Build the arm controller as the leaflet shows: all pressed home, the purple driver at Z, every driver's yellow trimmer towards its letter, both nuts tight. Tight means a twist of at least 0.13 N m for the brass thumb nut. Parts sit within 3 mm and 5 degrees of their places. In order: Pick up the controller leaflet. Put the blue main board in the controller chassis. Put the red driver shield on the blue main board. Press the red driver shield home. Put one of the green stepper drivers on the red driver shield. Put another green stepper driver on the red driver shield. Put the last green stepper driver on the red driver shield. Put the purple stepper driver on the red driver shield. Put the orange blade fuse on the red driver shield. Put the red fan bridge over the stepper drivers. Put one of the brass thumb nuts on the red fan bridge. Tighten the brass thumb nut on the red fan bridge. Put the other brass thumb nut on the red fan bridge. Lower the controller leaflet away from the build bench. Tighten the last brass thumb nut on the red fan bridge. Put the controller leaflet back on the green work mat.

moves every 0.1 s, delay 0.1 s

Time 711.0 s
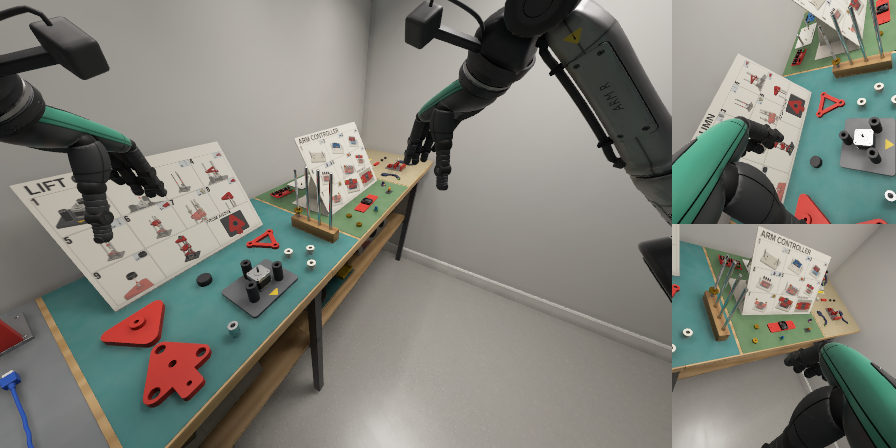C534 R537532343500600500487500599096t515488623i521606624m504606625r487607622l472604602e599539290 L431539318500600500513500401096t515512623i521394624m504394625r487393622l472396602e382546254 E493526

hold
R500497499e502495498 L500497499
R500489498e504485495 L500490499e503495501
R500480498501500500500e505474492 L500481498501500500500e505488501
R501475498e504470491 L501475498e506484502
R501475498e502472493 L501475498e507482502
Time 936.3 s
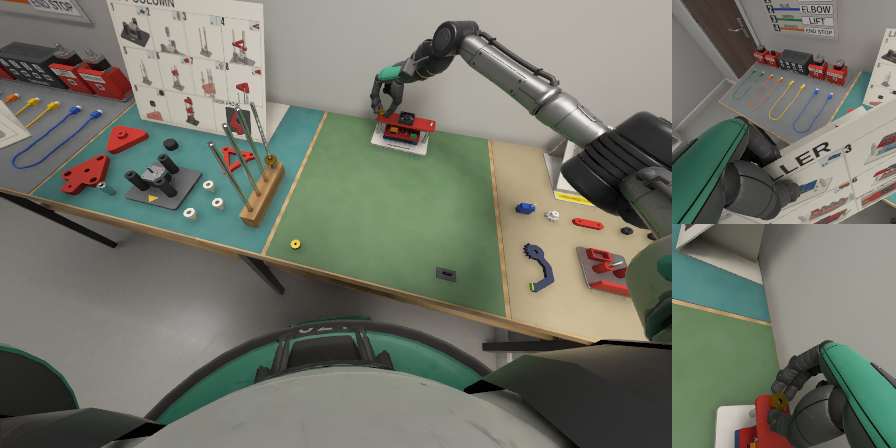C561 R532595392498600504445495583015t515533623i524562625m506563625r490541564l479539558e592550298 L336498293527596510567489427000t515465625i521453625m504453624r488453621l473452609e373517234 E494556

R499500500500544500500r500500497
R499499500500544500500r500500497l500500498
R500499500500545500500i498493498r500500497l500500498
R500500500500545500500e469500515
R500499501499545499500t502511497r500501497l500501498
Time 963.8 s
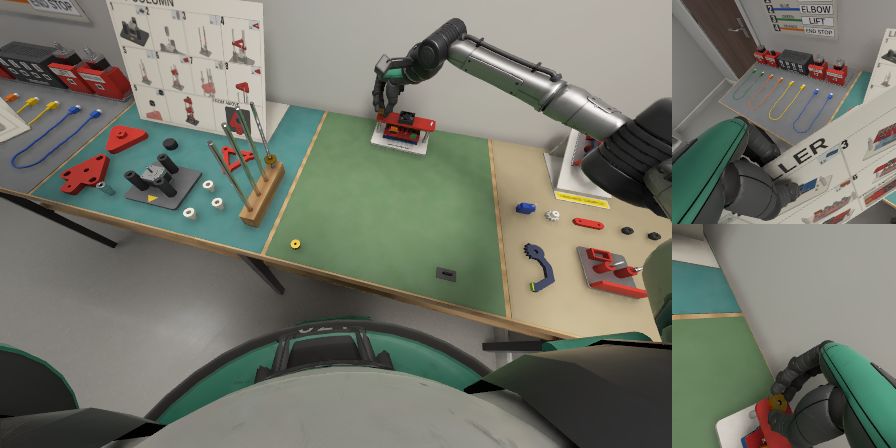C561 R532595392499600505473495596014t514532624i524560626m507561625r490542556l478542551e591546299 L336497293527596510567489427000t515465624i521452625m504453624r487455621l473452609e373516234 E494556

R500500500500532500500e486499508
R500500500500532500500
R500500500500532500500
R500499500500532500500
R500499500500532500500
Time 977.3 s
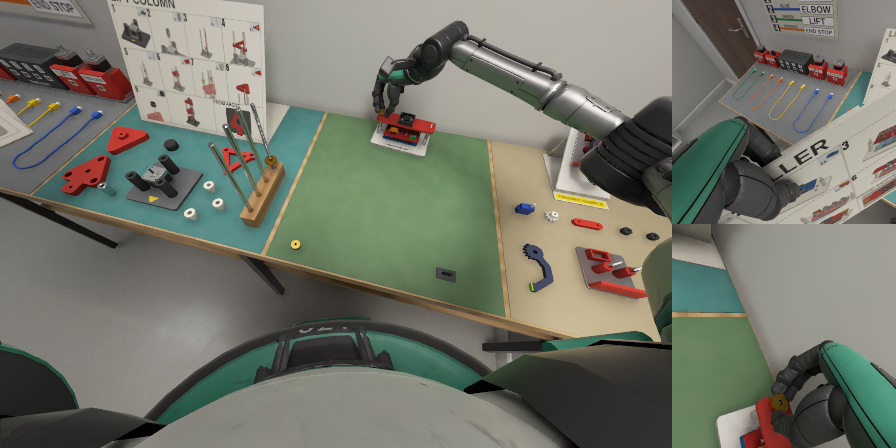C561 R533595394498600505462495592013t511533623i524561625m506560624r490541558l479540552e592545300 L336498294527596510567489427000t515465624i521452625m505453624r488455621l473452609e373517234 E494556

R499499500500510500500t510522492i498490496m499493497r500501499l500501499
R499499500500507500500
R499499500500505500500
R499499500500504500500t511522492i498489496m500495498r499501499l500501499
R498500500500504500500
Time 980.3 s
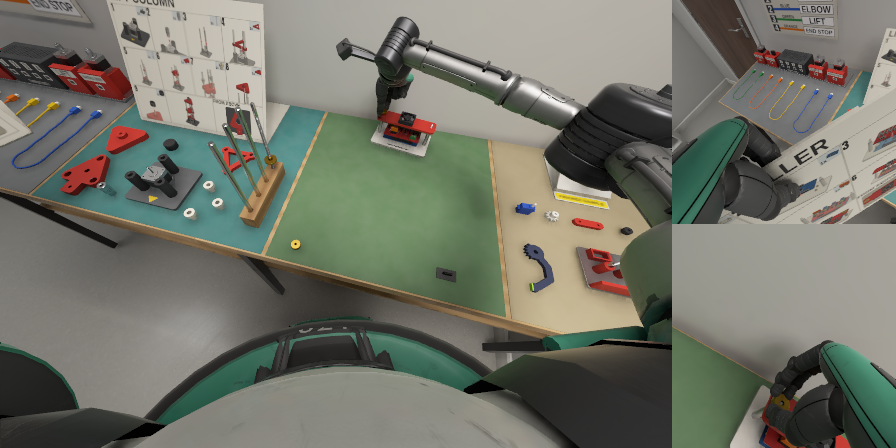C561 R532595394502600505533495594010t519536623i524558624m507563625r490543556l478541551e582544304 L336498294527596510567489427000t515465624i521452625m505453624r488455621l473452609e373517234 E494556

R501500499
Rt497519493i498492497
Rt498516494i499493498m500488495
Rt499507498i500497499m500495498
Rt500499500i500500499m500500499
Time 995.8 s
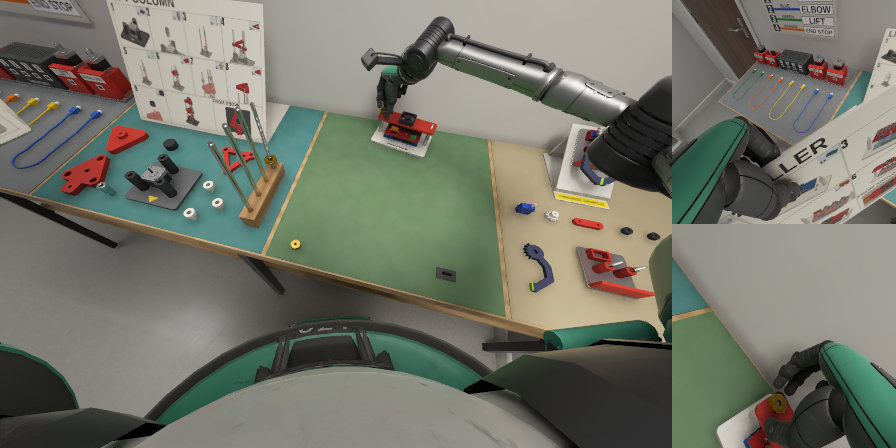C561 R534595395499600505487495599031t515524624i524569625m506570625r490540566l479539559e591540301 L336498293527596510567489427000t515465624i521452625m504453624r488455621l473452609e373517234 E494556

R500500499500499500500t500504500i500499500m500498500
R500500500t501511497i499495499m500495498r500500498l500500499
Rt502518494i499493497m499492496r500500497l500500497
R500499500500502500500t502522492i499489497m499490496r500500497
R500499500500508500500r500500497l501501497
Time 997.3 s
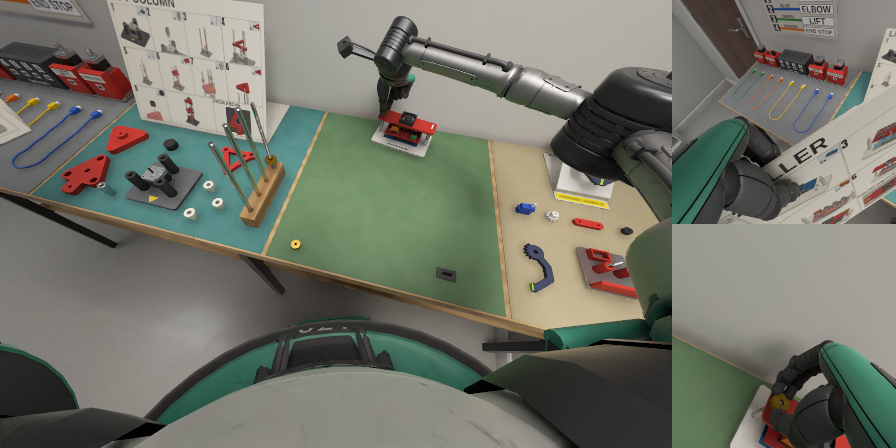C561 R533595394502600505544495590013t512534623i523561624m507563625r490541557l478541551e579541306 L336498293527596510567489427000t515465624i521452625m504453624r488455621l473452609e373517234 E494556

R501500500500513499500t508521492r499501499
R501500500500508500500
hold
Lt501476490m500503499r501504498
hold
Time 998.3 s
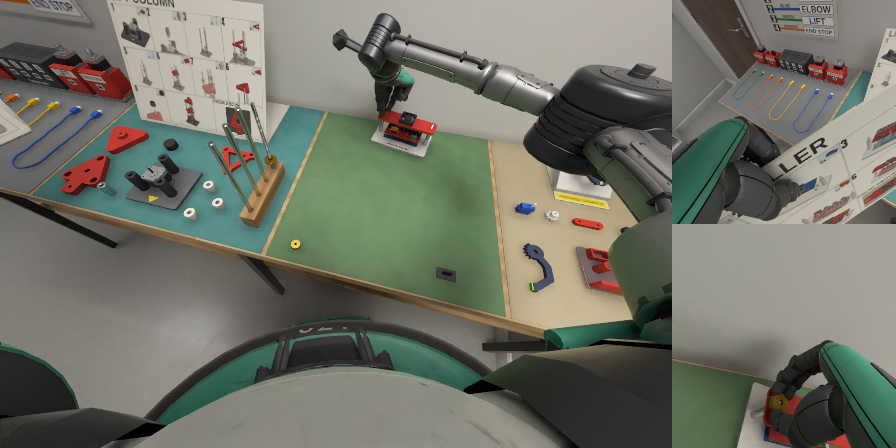C561 R533595395503600504564495576014t512533623i523560624m507563625r490543556l478541551e571542309 L336498293527596510567489427000t515465624i521452625m504453624r488455621l473452609e373517234 E494556

R501500499500509500500
hold
Rt503520492
Rt495515494m500487494
Rt492512495i499494498m500490496
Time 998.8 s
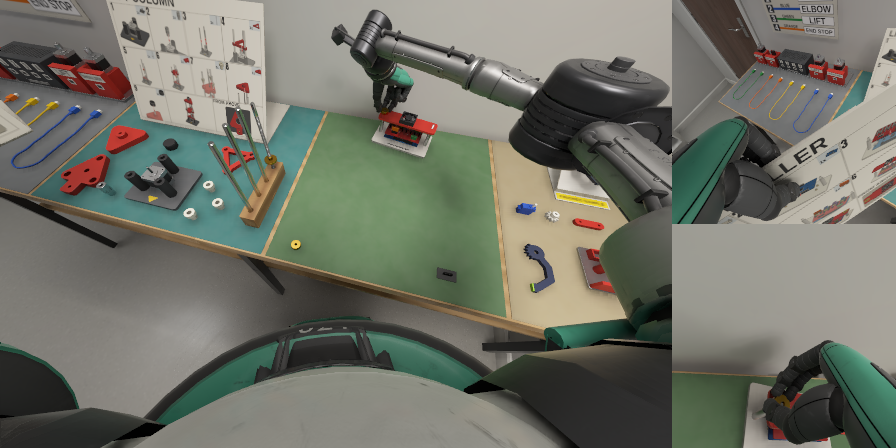C561 R533595395503600504572495569000t526546619i522556623m505559624r490543556l478541551e569541309 L336498293527596510567489427000t515465624i521452625m504453624r488455621l473452609e373517234 E494556

R500499498
hold
Ri500494498m500491496
Rt492509496
Rt494507498i500495499m500492497
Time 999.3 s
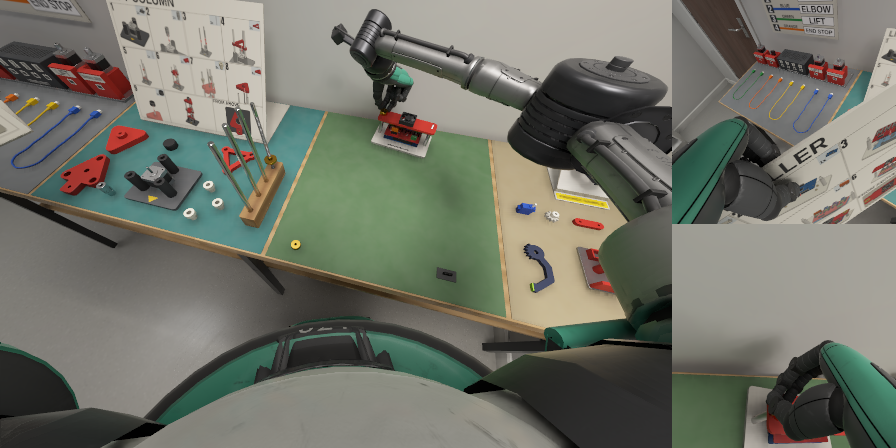C561 R533595395503600504572495569000t526546619i523556623m506558624r490543556l478541551e568541309 L336498293527596510567489427000t515465624i521452625m504453624r488455621l473452609e373517234 E494556

Rt492497501i500502500m500500499r500499502l500499501
R501500498t490482504i501511502m501510501r500499504l501498505
Rt489475505i501516502m501514501r500498508l501498507
Rt488473504m500512501l501499506
Rt487473503r500499505
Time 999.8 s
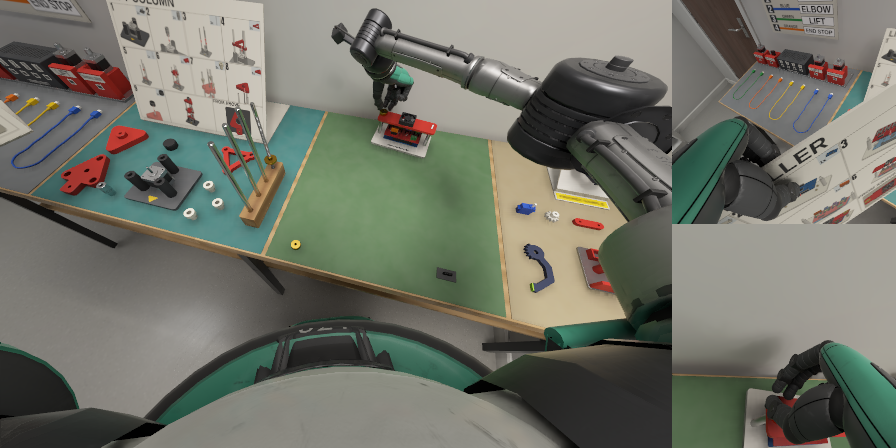C561 R533594395503600504572495569017t524538622i524569625m507570625r490541563l479539557e568540309 L336498293527596510567489427000t515465624i521452625m504453624r488455621l473452609e373517234 E494556

Rt485474502r500500502l500500502
Rt486478501
Rt499499500
Rt504508500
R500494499500496500500t505510500
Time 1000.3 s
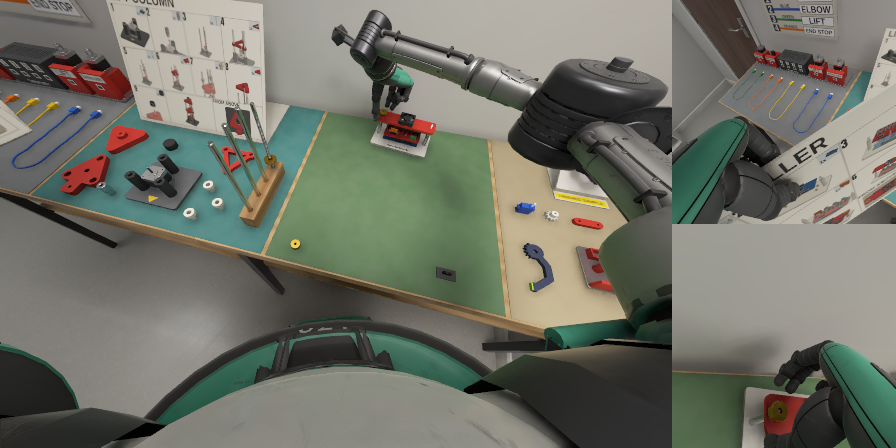C561 R533595395504600504572495569046t511512624i524573626m506573625r490540566l479539560e568541309 L336498293527596510567489427000t515465624i521452625m504453624r488455621l473452609e373517234 E494556

R500482497500489500500
R497474491500481500500t502503500
R489475478500473500500
R480481464500468500500
R472487452500466501500e538493484
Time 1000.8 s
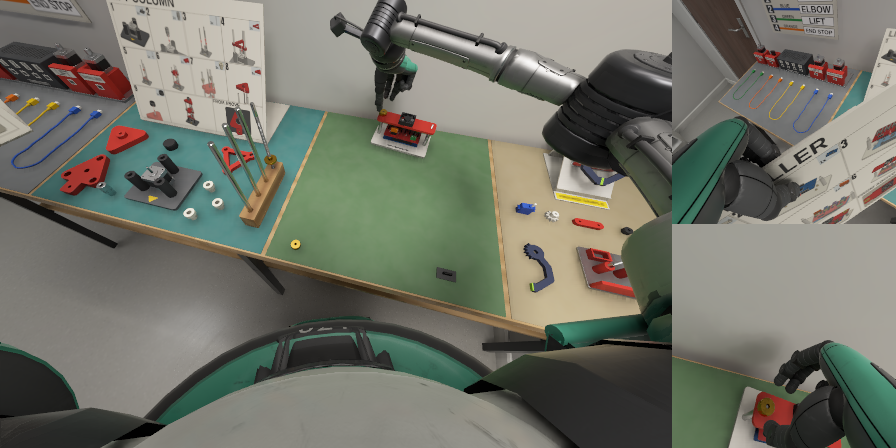C561 R530585388503600505545494589037t515520624i524573626m506573625r490541566l479539560e584537305 L336498293527596510567489427000t515465624i521452625m504453624r488455621l473452609e373517234 E494556

R468492445499466501500
R467495444499467500500
R466497444499467500500
R466498443499466501500 Lt500476491m500504498r501503498
R467499442499466501500e513498491
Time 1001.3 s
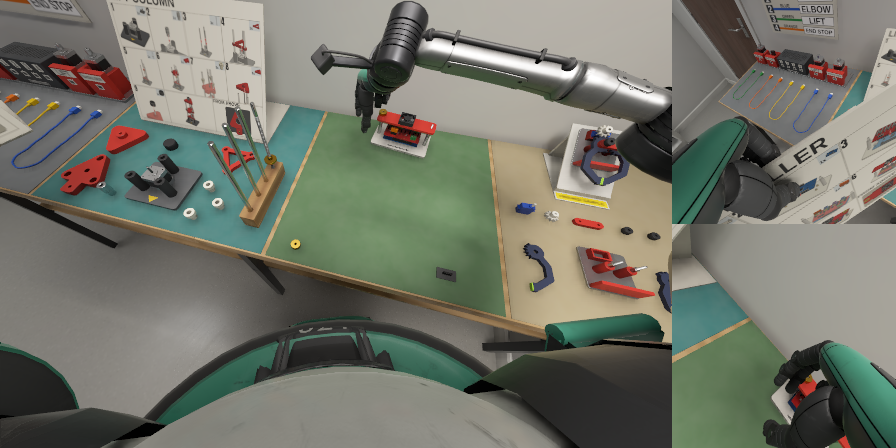C561 R512581359500600506484494599037t515521624i524573626m506573625r490541566l479539560e597537298 L336498293527596510567489427000t515465624i521452625m504453624r488455621l473452609e373517234 E494556

R468501443499466500500
R468502444499467500500 Lt500476490m501502498r500502499
R467502444499467501500
R467502443498466501500
R467504443498466500500e491501507 Lm500504498r501504498
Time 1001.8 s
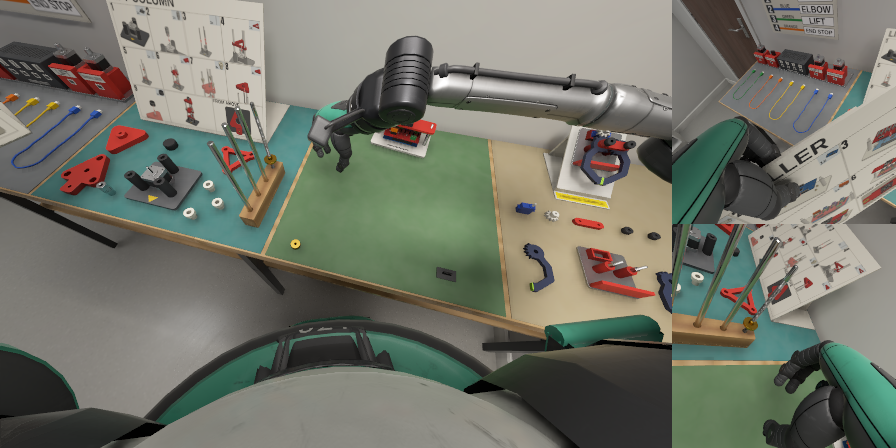C561 R494582328496600505429494570037t515521624i524573626m506573625r490541566l479539560e598537297 L336498293527596510567489427000t515465624i521452625m504452624r488455621l473452609e373516234 E494556

R468506446499467500500e485501510
R470511450499467500500e483504511
R476523459499469501500
R485542475499473501500
R493551488499479501500
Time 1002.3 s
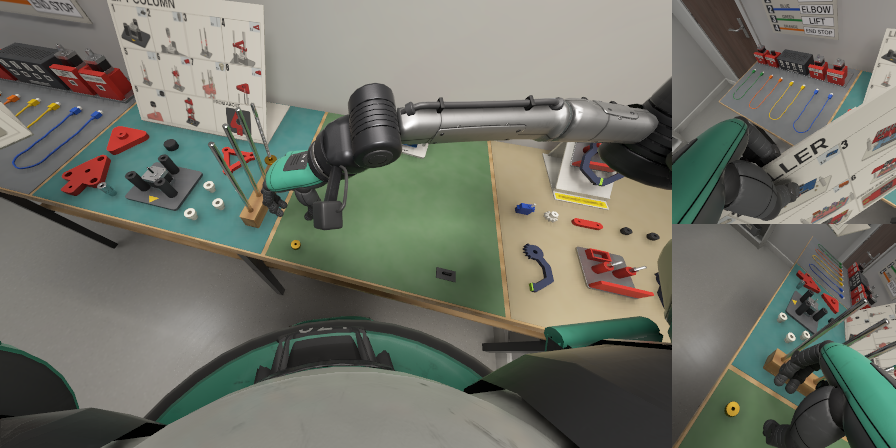C561 R480590302495600501402495518037t515521624i524573626m506573625r490541566l479539560e590542301 L336498294527596510567489427000t515465624i521452625m504453624r488455621l473452609e373517234 E494556

R497541496499486501500
R499524500500492500500
R500510500
hold
hold
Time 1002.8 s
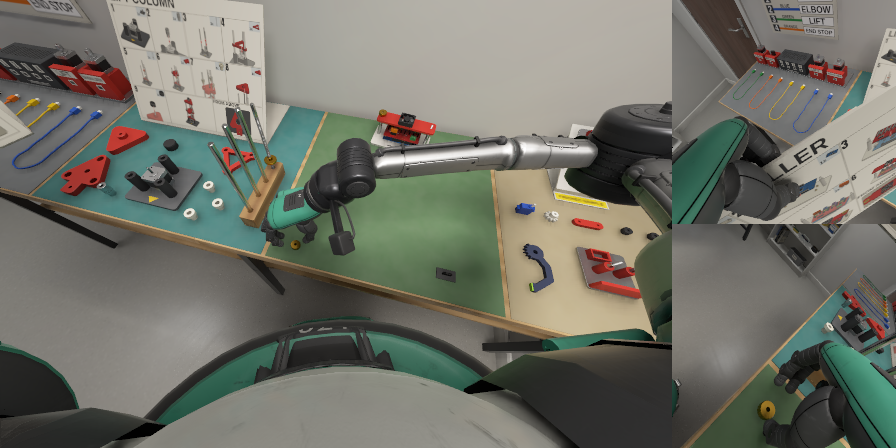C561 R478605301495600500400495499037t515521624i524573626m506573625r490541566l479539560e588547301 L336498294527596510567489427000t515465624i521452625m504453624r488455621l473452609e373517234 E494556

hold
R501505500
R501509501
R501512501
R501513500
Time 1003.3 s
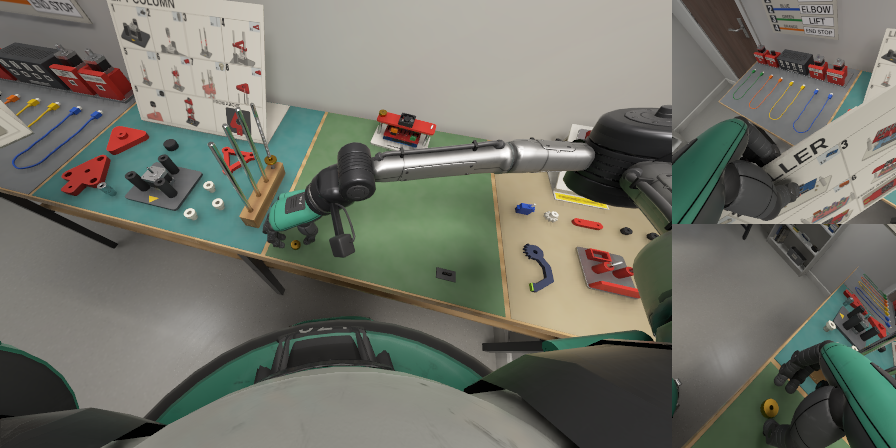C561 R478608301495600500400495499037t515521624i524573626m506573625r490541566l479539560e588549300 L336498294527596510567489427000t515465624i521452625m504453624r488455621l473452609e373517234 E494556

R500510500
R500505500e499499501
R500502500
hold
hold
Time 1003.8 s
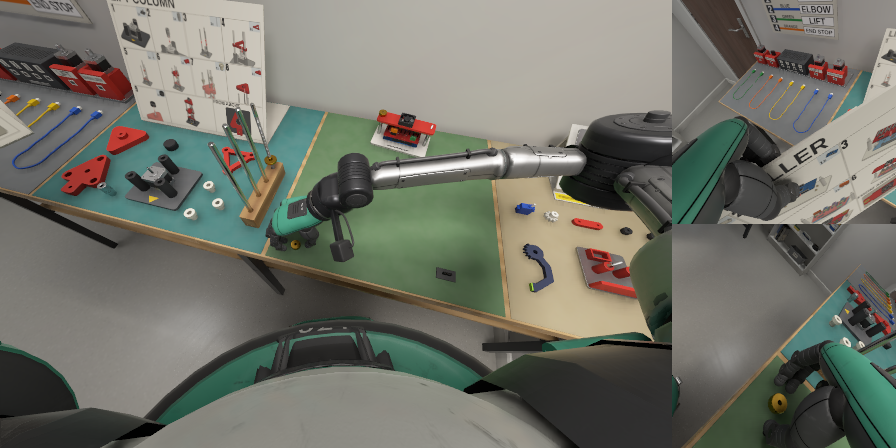C561 R478612301495600500400495499038t515520624i524573626m506573625r490541566l479539560e588549300 L336498294527596510567489427000t515465624i521452625m504453624r488455621l473452609e373517234 E494556

hold
R500499500
hold
hold
hold
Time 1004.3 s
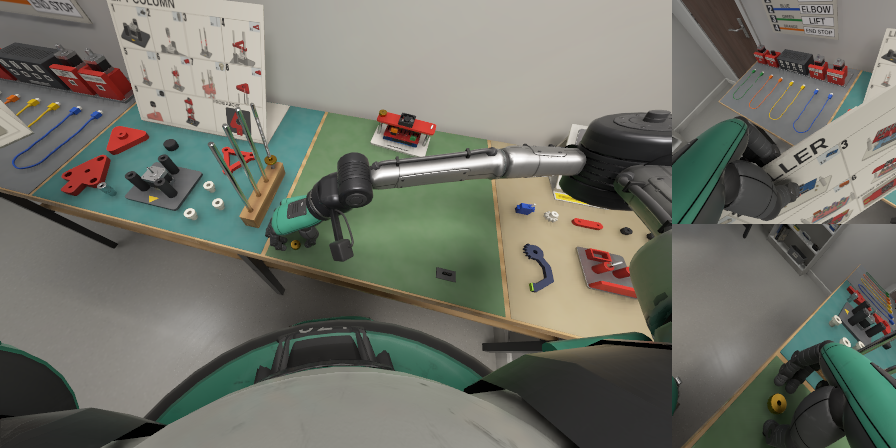C561 R478612301495600500400495499037t515520624i524573626m506573625r490541566l479539560e588549300 L336498294527596510567489427000t515465624i521452625m504453624r488455621l473452609e373517234 E494556

Rt500504500i500494499m500496500
hold
Rt500504500i500495500m500496500 Lt501476490r500502499
Rt500503500i500496500m500496500
Rt499503500i500496500m500496500
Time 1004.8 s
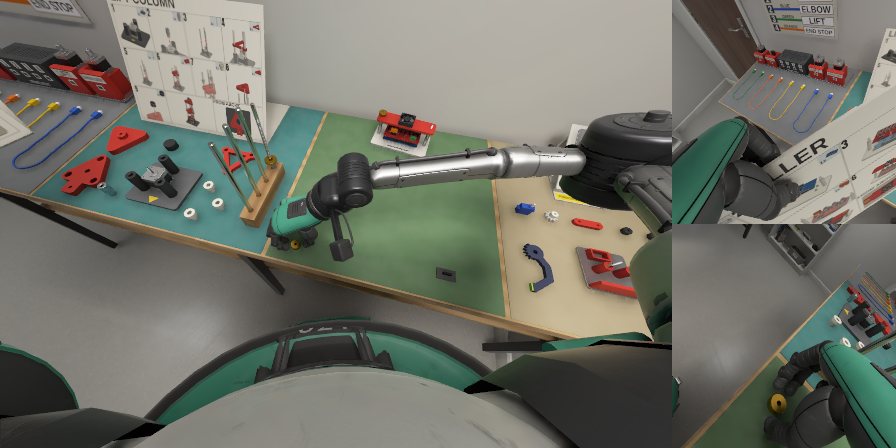C561 R478612301495600500400495499028t516525624i524567625m506568625r490541566l479539560e588549300 L336498294527596510567489427000t515465624i521452625m504453624r488455621l473452609e373517234 E494556

Rt499503500i500495500m500496500 Lr501503498
Rt500504500i500496500m500496500
Rt500504500i500496500m500496500
Rt500504500i500495500m500496500
Rt500499500i499500500m500496500
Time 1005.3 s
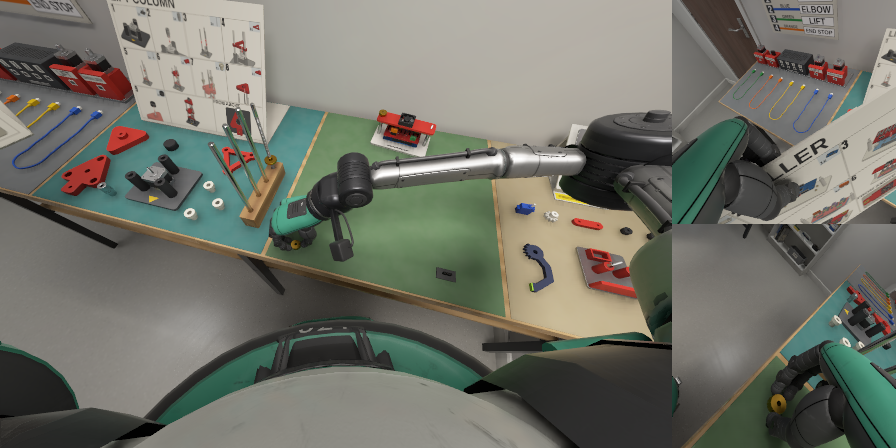C561 R478612301495600500400495499017t515529624i524561625m506562625r490541566l479539560e588549300 L336498294527596510567489427000t515465624i521452625m504453624r488455621l473452609e373517234 E494556

Ri499501500m500496500
Rt500503499i499497499m500500499
Rt501510498i500494499m500499499r500500499l500500499
Rr500500497l501500497
R501497499t501510498i499495499m500497499
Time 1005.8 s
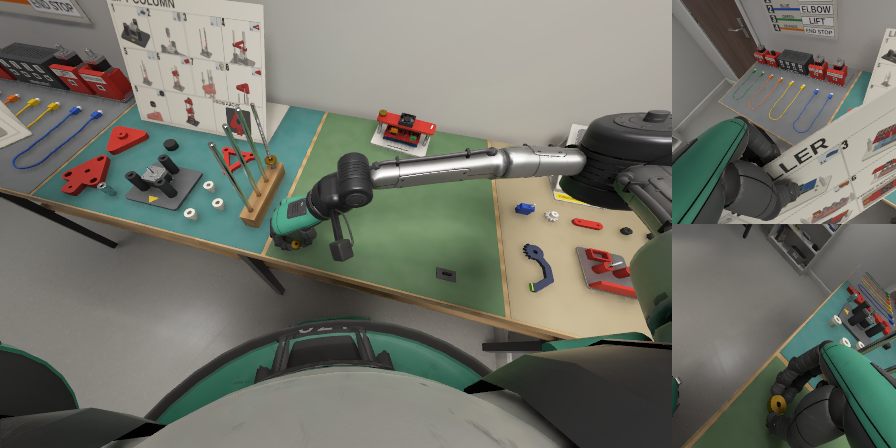C561 R478612301495600500400495499015t515530624i524560626m506560625r490541565l479539559e588549300 L336498294527596510567489427000t515465624i521452625m504453624r488455621l473452609e373517234 E494556

R501494499r500500497l501501497
R500486500i498494498r500500497l501500497
R499477500m500496499l500500498
R501463501m500496498r500500497l500500498
R502448502500501500500t502510497l500500498
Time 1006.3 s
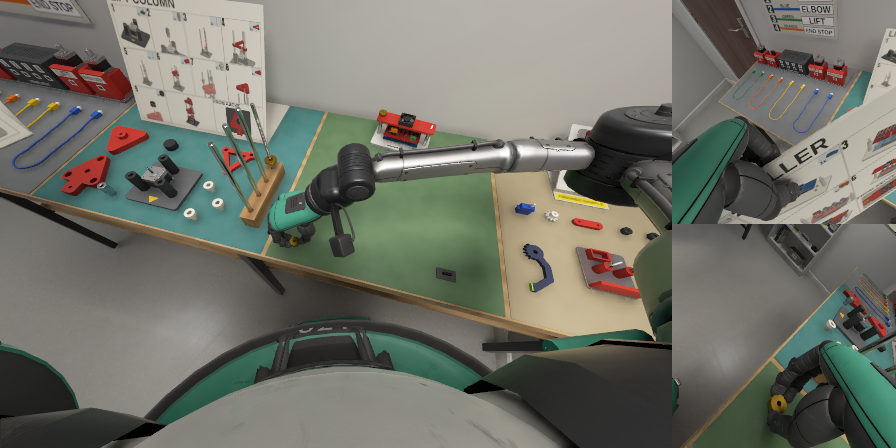C561 R478604301495600500400495499015t515530624i523560626m506560625r490540561l479539555e589545301 L336498294527596510567489427000t515465624i521452625m504453624r488455621l473452609e373517234 E494556

R512448510500503500500t502511497i499493498m500496498r500501497l500501498
R528461523499504500500t502512496i499492497l500501498
R541476535499504500500t501513496m500495498r500501498e533485480
R547487542500503500500r500501499l500501499e532490477
R549493544500503500500e528495477
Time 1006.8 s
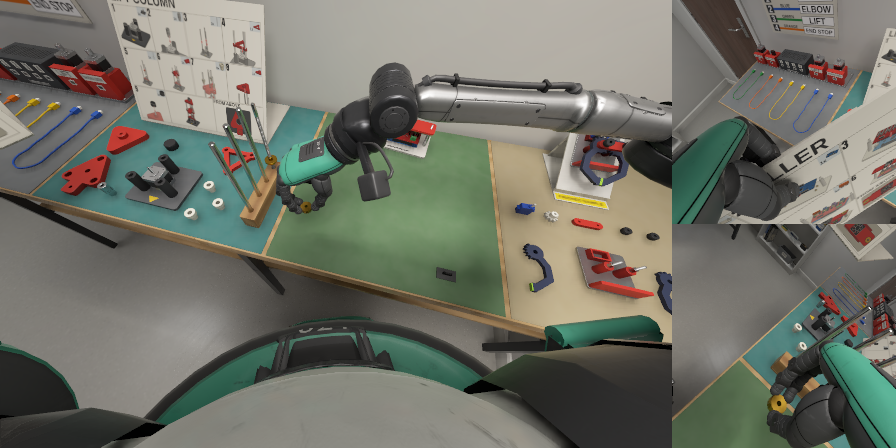C561 R491583313495600500400495505014t515531624i524559625m506560625r490541557l478540552e602536294 L336498294527596510567489427000t515465624i521452625m504453624r488455621l473452609e373517234 E494556

R549495544500503500500t502512497r499501499l500501499
R548496544500503499500
R548499545500504499500
R547501545500504500500
R547503544500504500500
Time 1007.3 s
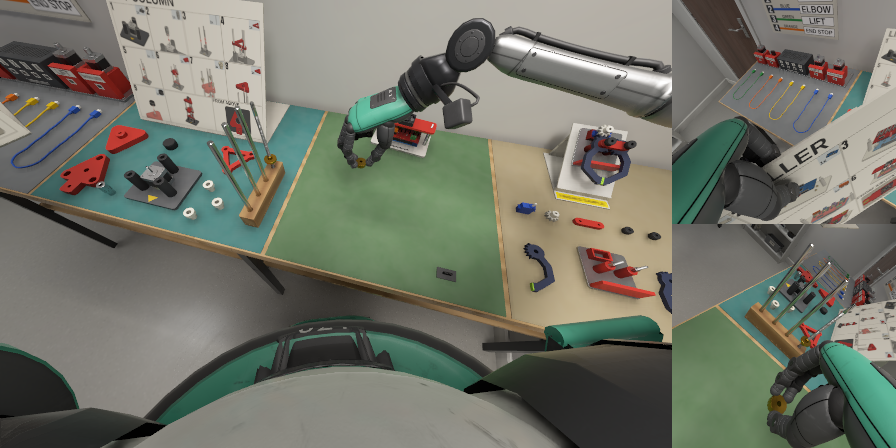C561 R518581337495600501401495511014t515530624i524559625m506560625r489542556l478542551e611535285 L336497293527596510567489427000t515465624i521452625m504453624r488455621l473452609e373516234 E494556

R547504543500504499500e500499500
R548506543500504499500e498499502
R549506543500504500500e495501506
R549507541500504500500e493503508
R549507542501504499500e489503512
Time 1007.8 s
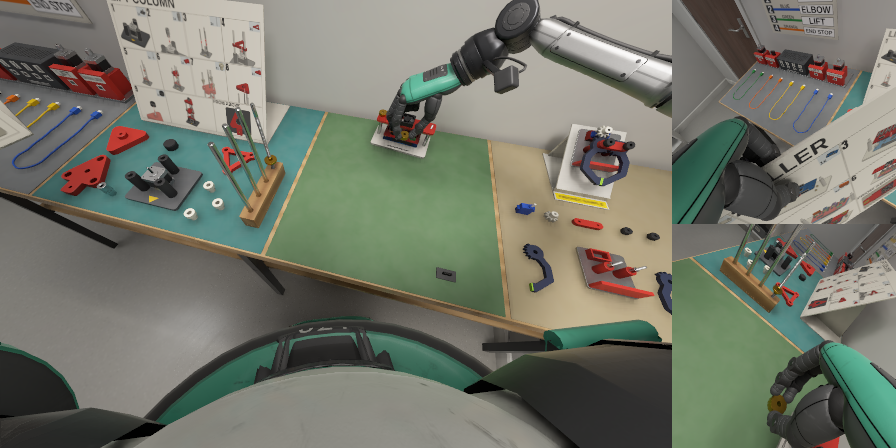C561 R544584361494600500402494518014t515530624i524559625m506560625r489542556l478542551e609537286 L336498294527596510567489427000t515465624i521452625m504453624r488455621l473452609e373517234 E494556

R548508545501505499500e483503518
R540507538500504499500e480501519
R527504526500502499500e482500516
R514501514501501499500e489500509
Lr500502499
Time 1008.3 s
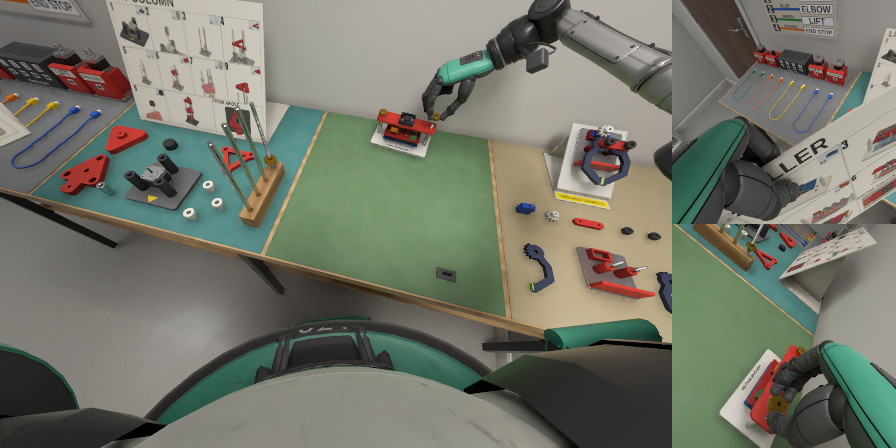C561 R564587379494600501403494524014t515530624i524559625m506560625r489542556l478542551e601537294 L336498293526596510567489427000t515465624i521452625m504453624r488455621l473452609e373517234 E494556

hold
R500499500
hold
Rt503513497m500496499r500501500
hold
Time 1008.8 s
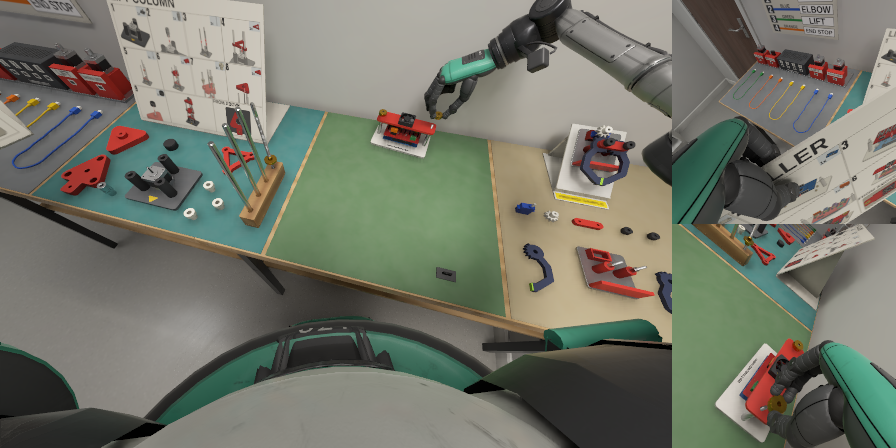C561 R565588380495600501403495524014t515530624i524559625m506560625r489542556l478542551e601537295 L336498293527596510567489427000t515465624i521452625m504453624r487455621l473452609e373517234 E494556

R500500500
R499505500499500500500
R499510500497500500500
R499510500
R500506500
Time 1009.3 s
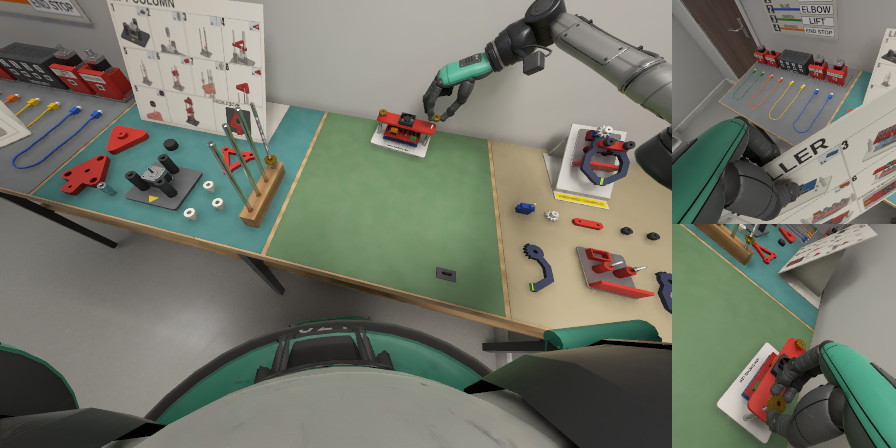C561 R564591380495600499403496524014t516531624i524559625m506560625r490543556l478542551e599539296 L336498293527596510567489427000t515465624i521452625m504453624r487455621l473452609e373517234 E494556

R500503500
hold
hold
hold
R500500499500501501500
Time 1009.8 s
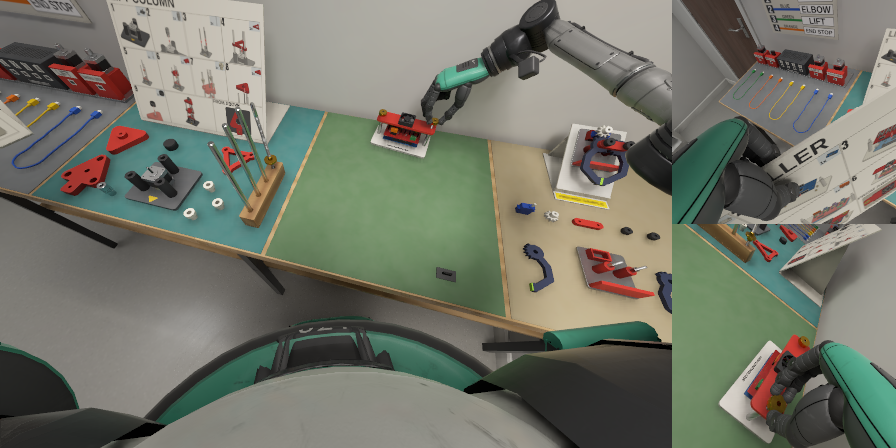C561 R564592380495600499403496524014t516531624i524559625m506560625r490543556l478542551e598539296 L336498293527596510567489427000t515465624i521452625m504453624r487455621l473452609e373517234 E494556

R500501499502501502500
R500502499503500502500
R501502499
R501502500501500501500
R500503500
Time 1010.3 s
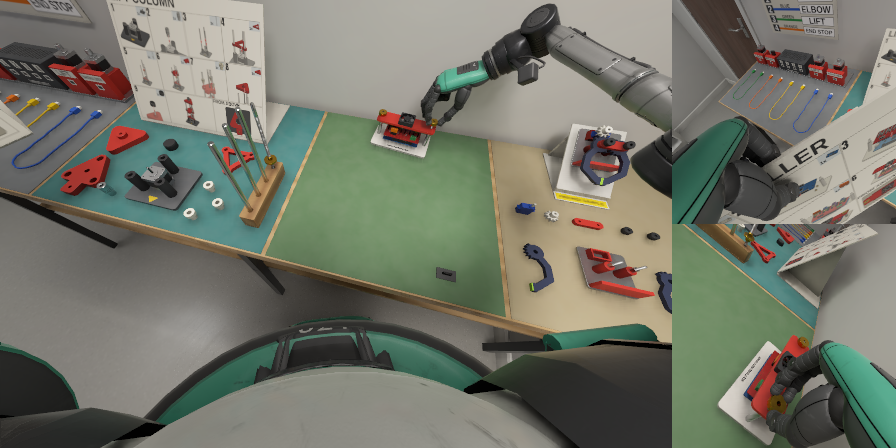C561 R564593380493600501403493525014t516531624i524559625m506560625r490543556l478542551e600540295 L336498293527596510567489427000t515465624i521452625m504453624r487455621l473452609e373517234 E494556

R500503500
R500502500
hold
Rt500513496
hold
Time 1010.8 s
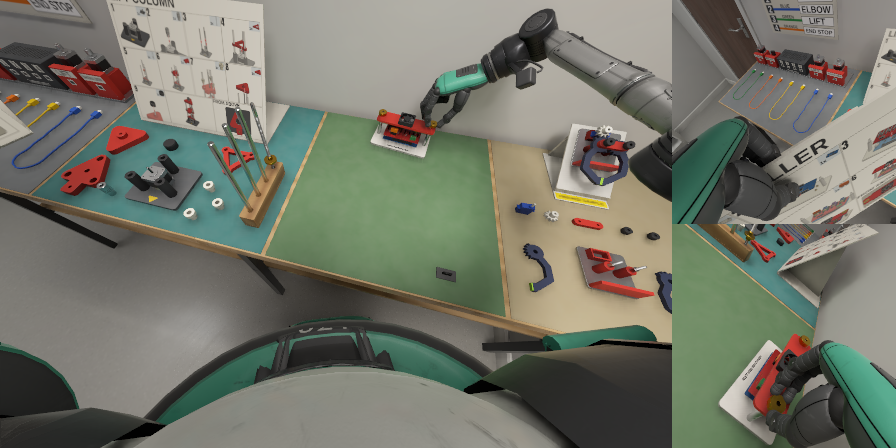C561 R564594380492600502403492525014t516531625i524560625m506560625r490543556l478542551e600541295 L336498294527596510567489427000t515465624i521452625m504453624r487455621l473452609e373517234 E494556

R500500500500501500500t501514496i498491497m500495498
R500500499500510499500t501515495
R500500499499521498500 Lt500476491r501503498
R501500499499532498500
R501500499500539499500
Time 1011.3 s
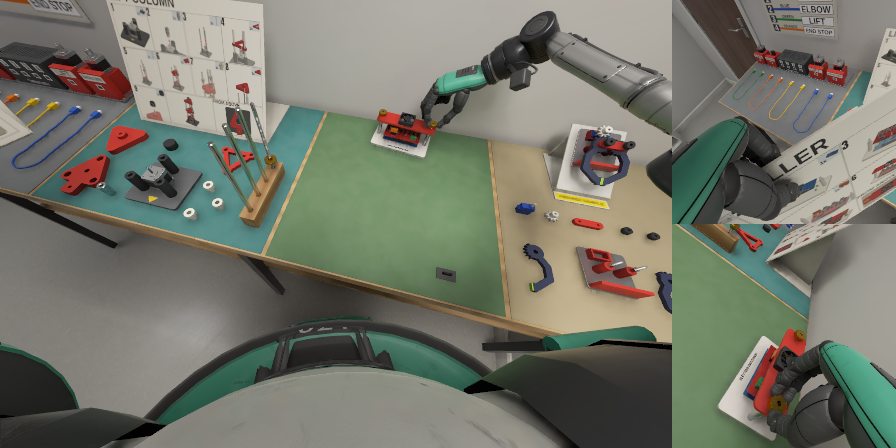C561 R564594380495600502411495545014t515531624i524559625m507560625r490543556l478542551e607539288 L336498293527596510567489427000t515465624i521452625m504453624r488455621l473452609e373517234 E494556

R501500499501540500500e521487478
R500501499501538501500t503515496m499493497
R500501499500537501500
R500500499499537501500
R499501499499538500500e498503502
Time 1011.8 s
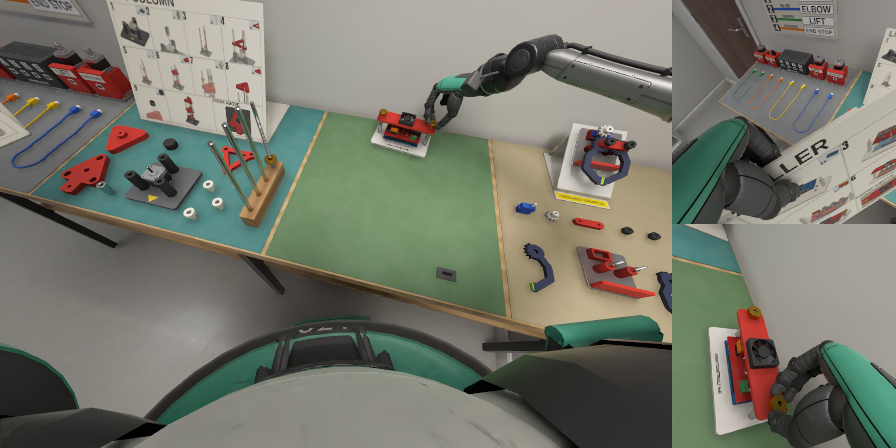C561 R564594380498600505463495593014t514531624i524559625m506560625r490543556l478542551e614534281 L336498293527596510567489427000t515465625i521452625m504453624r488455620l473452609e373516234 E494556

R499501499500541499500
R500500499500543499500
R500500500500544500500
R500501500500545500500
R500501500499545499500e470503529 Lr501502499
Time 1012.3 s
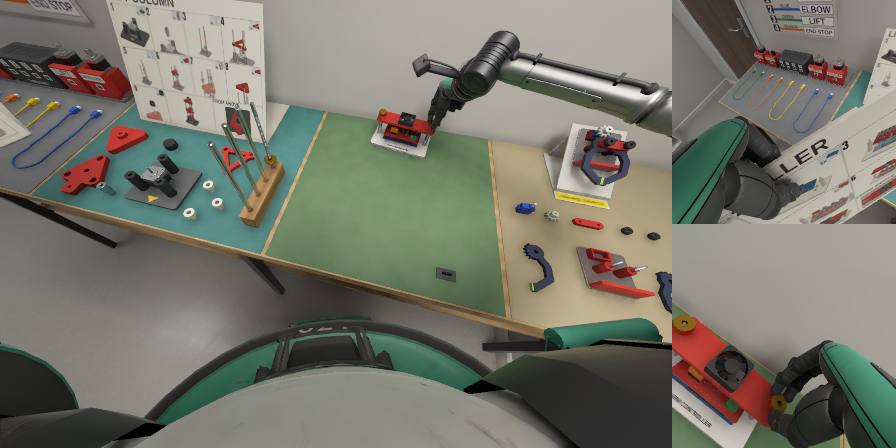C561 R564594380501600506539494592014t514532624i524560626m506560625r490543556l478542551e607538289 L336498293526596510567489427000t515465625i521452625m504453624r488455620l473452609e373517234 E494556

R500501501499545499500
R499501500499545499500e462501529
R499501500499541500500
R499501500499530500500 Lr500501500
R500501499498519499500
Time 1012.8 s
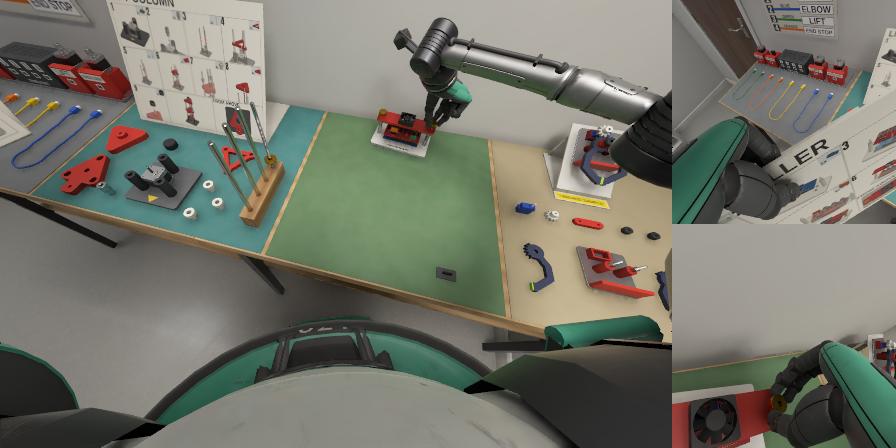C561 R564594380504600504592495538014t514531624i524559625m506560625r490543556l478542551e590539302 L336498293526596510567489427000t515465625i521452625m504453624r488454621l473452609e373516234 E494556

R500501499498509499500
R500501499499503500500 Lt501476490r501503498
Rt504515495i498491497
hold
Rt503510497i499494498m500496498 Lr500502499
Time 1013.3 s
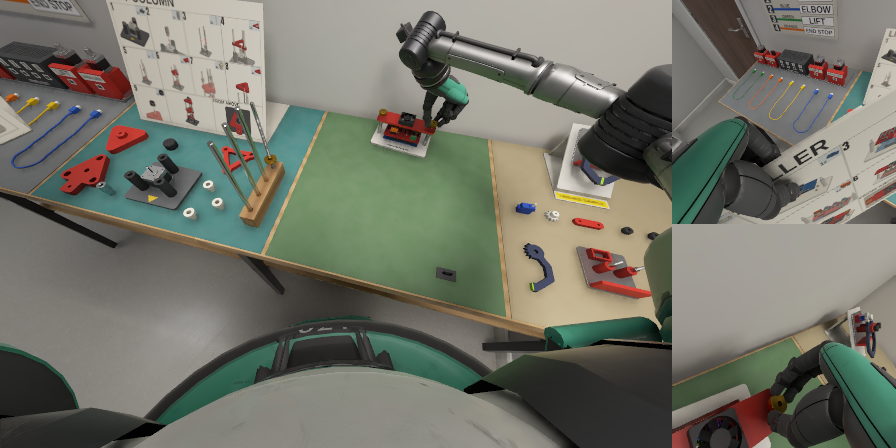C561 R564594380505600502596494527014t515531624i524559626m506560625r490543556l478542551e587539303 L336498293527596510567489427000t515465625i521452625m504452624r488454621l473452609e373516234 E494556

Rt500502500i500498500m500499500
Rt499499500i500501500m500501500
Rt499498500m500501500
Rt500498500i500501500m500502500
Rt500497500i500502500m500502500
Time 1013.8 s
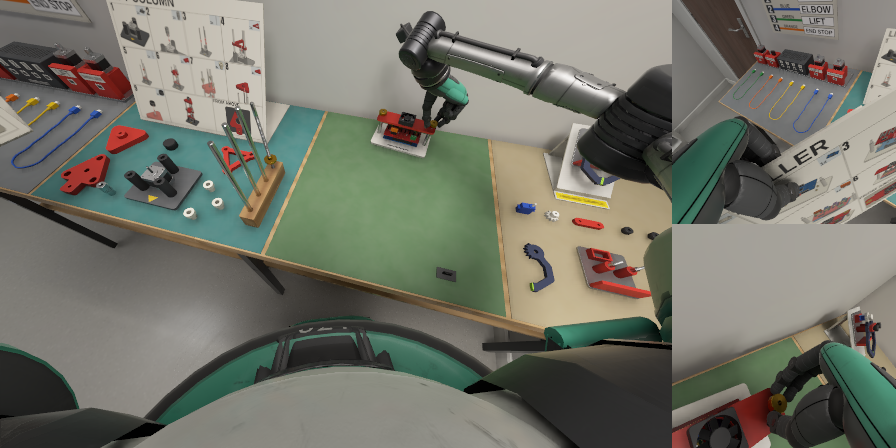C561 R564594380505600502596494527018t514529624i524562626m506562625r490543556l478542551e587539303 L336498293527596510567489427000t515465624i521452625m504452624r488454621l473452609e373517234 E494556

Rt500494500i500508499m500507500r500499502l500499501
Ri499509499m500507500r500500504l501498505
Ri500506500r500499504l500499504
Rr501497504l501498504
R500499500500496500500t501500500r500498504l501499504
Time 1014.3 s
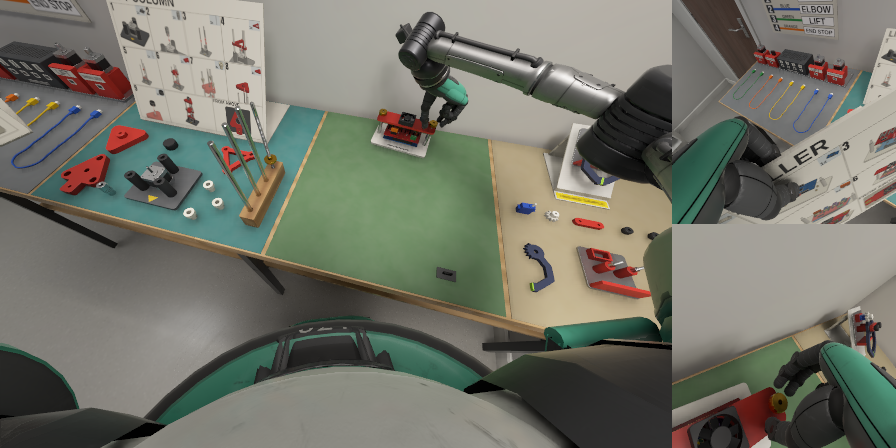C561 R564594380505600502596494527032t514524624i524571625m506570625r490542560l478540555e587539303 L336498293527596510567489427000t515465624i521452625m504452624r488454621l473452609e373516234 E494556

R500497500500486500500r500499505l501500504
R501495500500474500500e525493486
R501494499500461500500e535490479
R501495498500453500500l500500501e540491472
R501498498500449501500e539495468
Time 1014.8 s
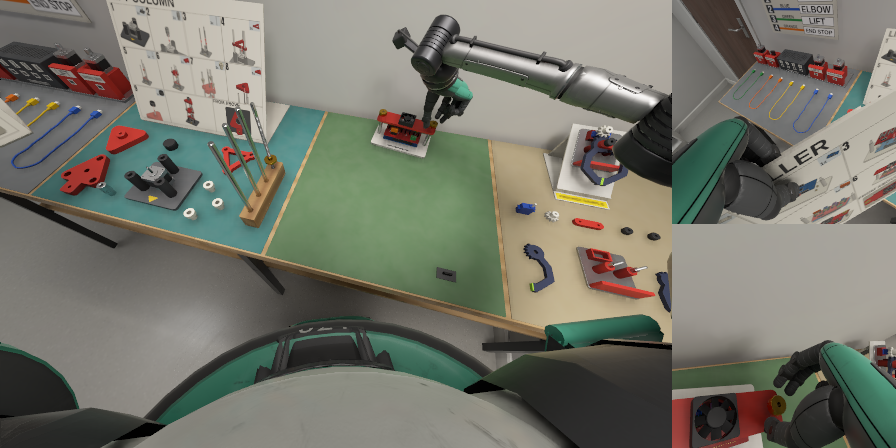C561 R564592380505600504574494567032t515524624i524570626m506570625r490540566l479539559e601536295 L336498293527596510567489427000t515465624i521452625m504452624r488454621l473452609e373517234 E494556

R501499499500449501500
R502500499500449501500
R502500499500450501500e519494478
R502499500500455501500
R502499501501460501500
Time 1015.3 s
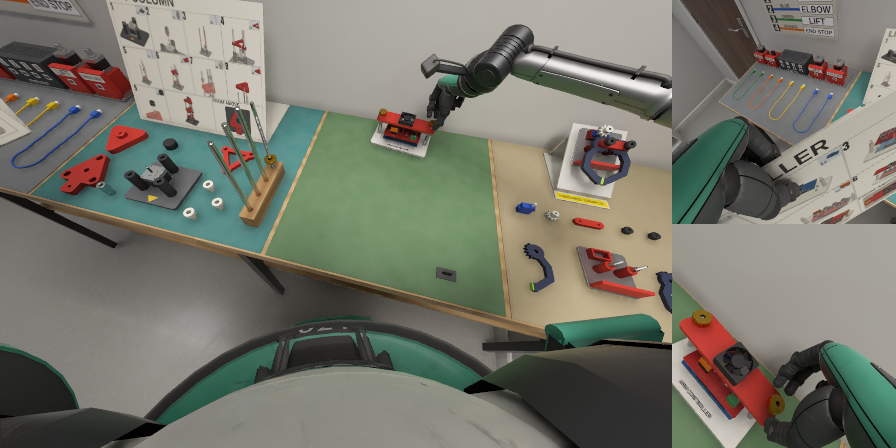C561 R564592379500600504489496599032t515524624i524570626m506570625r490540566l479539560e613534282 L336498293527596510567489427000t515465624i521452625m504452624r488454621l473452609e373516234 E494556

R502500501501462501500
R502499501500463501500
R501499501500462501500
R500502501500458501500
R500503501500455501500
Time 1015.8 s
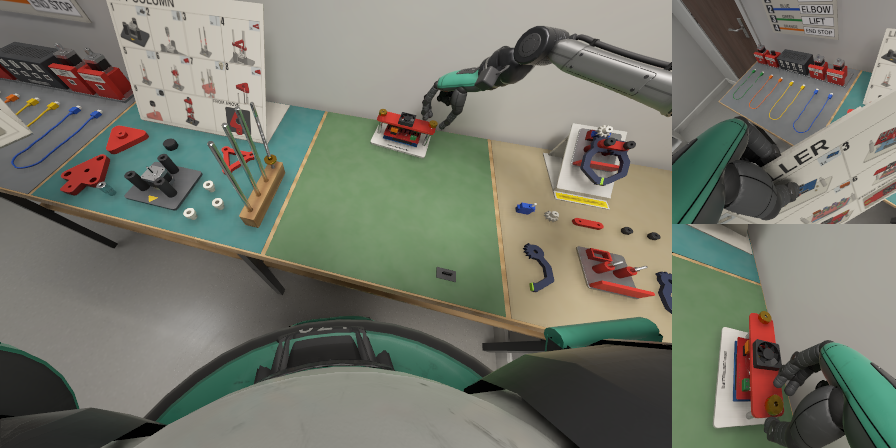C561 R564592380497600503426495567032t515524624i524570626m506570625r490540566l479539560e609537286 L336498293527596510567489427000t515465624i521452625m504452624r488454621l473452609e373517234 E494556

R499504500500463501500
R499504500500476501500
R500503500500488500500
R501501499
R501500499
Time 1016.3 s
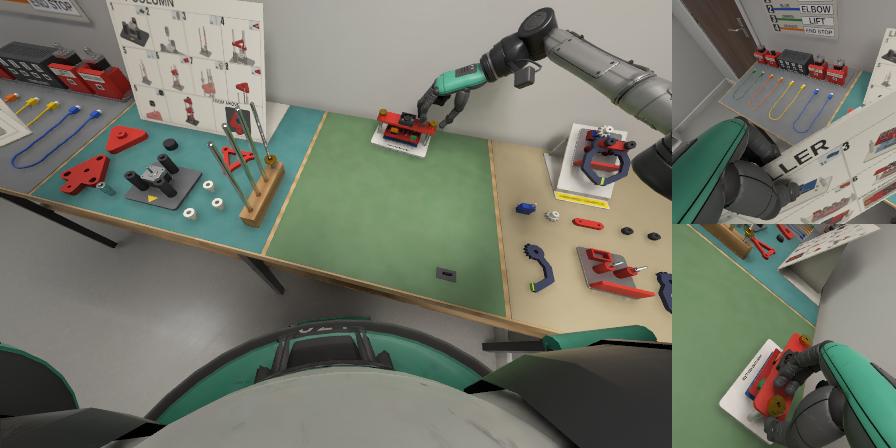C561 R564594380494600501403494525032t515524624i524570626m506570625r490540566l479539560e600541294 L336498293527596510567489427000t515465624i521452625m504452624r488454621l473452609e373517234 E494556

hold
Rt500501500i500498500m500499500
Rt500507500i500492500m500493500
R501500500t500509500i500491500m501492500
Rt500505499i499497499m500497499l500500499
